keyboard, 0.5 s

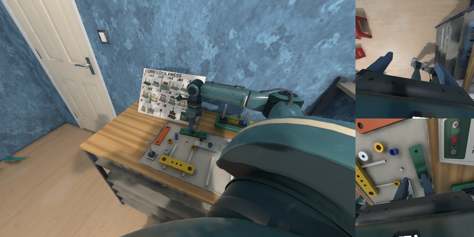R 76 445 510, 0 100 0, 38 0 93, 34. L -448 281 -38, -14 98 11, 62 0 79, 110. Base. Head -42 38. Camera 1357, 0 62 79, 100 0 0

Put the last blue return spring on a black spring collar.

R> a70 f21 s12
